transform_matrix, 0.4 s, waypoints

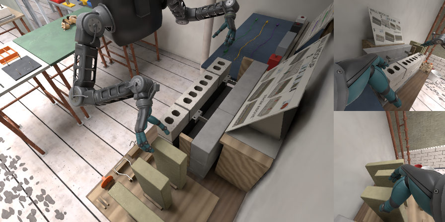R 591 -346 1048, 74 13 -66, 17 -99 0, 79, tips 15 0 124, 21 94 125, 4 94 125, -12 94 122. L 323 370 1040, -14 -70 -70, -96 27 -9, 96, tips 15 12 123, 21 -106 124, 4 -106 125, -13 -107 122. Base. Camera 905 -542 1672, -50 39 -78, 67 74 -6
right matrix: 0.654 0.167 0.738 0.591 0.110 -0.986 0.126 -0.346 0.748 -0.001 -0.663 1.048; gripper: 0.079; thumb: 0.015 0.000 0.124; index: 0.021 0.094 0.125; middle: 0.004 0.094 0.125; ring: -0.012 0.094 0.122
left matrix: -0.254 -0.958 -0.135 0.323 -0.661 0.274 -0.699 0.370 0.706 -0.088 -0.703 1.040; gripper: 0.096; thumb: 0.015 0.012 0.123; index: 0.021 -0.106 0.124; middle: 0.004 -0.106 0.125; ring: -0.013 -0.107 0.122
base: 0.000 0.000 0.000

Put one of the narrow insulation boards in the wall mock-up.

right matrix: 0.652 0.167 0.739 0.596 0.110 -0.986 0.125 -0.346 0.750 0.000 -0.662 1.043; gripper: 0.076; thumb: 0.015 0.003 0.124; index: 0.021 0.091 0.125; middle: 0.004 0.091 0.125; ring: -0.012 0.091 0.122
left matrix: -0.254 -0.958 -0.135 0.323 -0.661 0.274 -0.699 0.370 0.706 -0.089 -0.702 1.040
